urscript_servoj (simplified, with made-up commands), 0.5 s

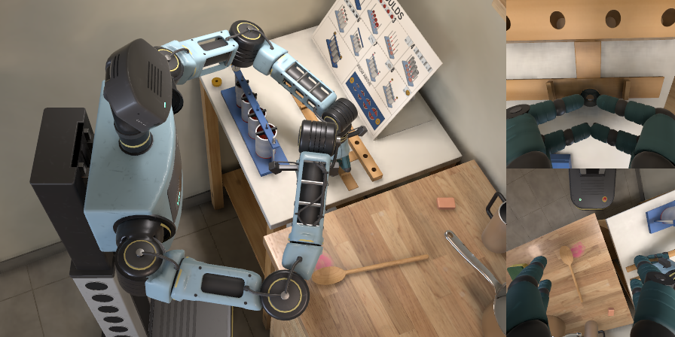R joints 85 17 -65 100 89 -114 -8, 411 -18 268, 0 0 -100, 0 100 0, 112, tips 19 -66 131, 19 66 131, -19 66 131, -19 -66 131. L joints 63 45 -79 88 -109 81 -25, 502 226 11, 0 0 -100, 37 -93 0, 13, tips 19 14 109, 19 -15 109, -19 -7 105, -19 7 105. Torso joints 773. Base. Camera 276 -747 1550, 1 53 -85, 100 -1 0
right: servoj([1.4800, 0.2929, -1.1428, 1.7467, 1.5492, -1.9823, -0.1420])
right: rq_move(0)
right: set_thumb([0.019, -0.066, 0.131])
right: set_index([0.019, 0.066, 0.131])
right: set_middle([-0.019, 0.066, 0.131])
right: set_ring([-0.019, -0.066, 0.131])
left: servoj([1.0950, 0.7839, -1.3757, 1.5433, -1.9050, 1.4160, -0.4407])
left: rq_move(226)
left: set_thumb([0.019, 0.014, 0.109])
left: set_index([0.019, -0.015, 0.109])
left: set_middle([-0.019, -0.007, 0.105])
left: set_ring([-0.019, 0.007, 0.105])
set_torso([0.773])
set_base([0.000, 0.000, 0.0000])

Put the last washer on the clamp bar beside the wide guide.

left: servoj([1.1032, 0.7878, -1.3700, 1.5531, -1.8972, 1.4310, -0.4296])
left: rq_move(255)
left: set_thumb([0.019, 0.010, 0.107])
left: set_index([0.019, -0.007, 0.104])
left: set_middle([-0.019, -0.007, 0.106])
left: set_ring([-0.019, 0.007, 0.106])
set_base([0.000, 0.000, 0.0003])
